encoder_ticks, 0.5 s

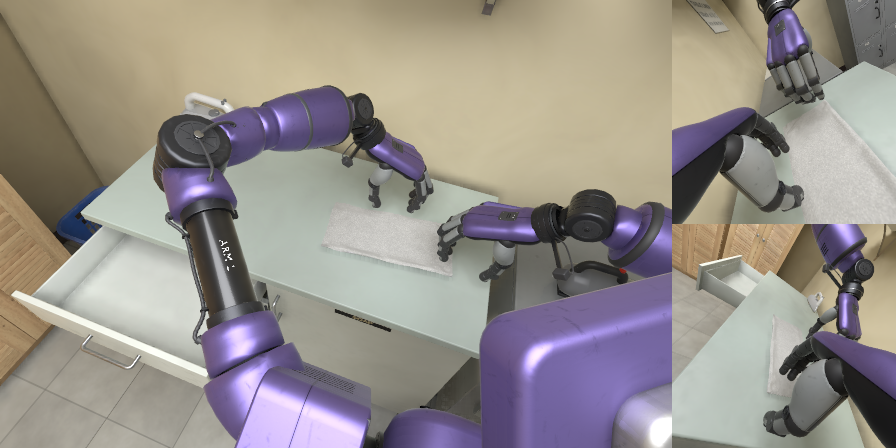R joints 96 20 -88 99 89 -53 4, 679 117 975, 1 4 -100, 25 97 4, 90, tips 27 22 218, 37 138 220, 8 138 219, -22 140 213, -48 129 191. L joints -60 134 53 81 147 -53 -66, 829 354 973, 1 -4 -100, -24 97 -5, 83, tips 27 -26 218, 37 -131 219, 7 -138 219, -22 -138 213, -48 -150 191. Torso joints 402. Camera 6 308 1807, 62 18 -77, 34 -94 6
3143,2277,1046,3174,3058,1446,2093,90,27,22,218,37,138,220,8,138,219,-22,140,213,-48,129,191,1361,3571,2654,2973,3722,1446,1299,83,27,-26,218,37,-131,219,7,-138,219,-22,-138,213,-48,-150,191,402

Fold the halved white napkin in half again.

3125,2208,1067,3116,3104,1426,2004,63,27,33,218,37,124,220,7,125,219,-22,124,213,-48,128,191,1348,3587,2664,2947,3726,1411,1270,63,27,-33,218,37,-123,219,6,-126,219,-21,-124,213,-48,-127,191,401
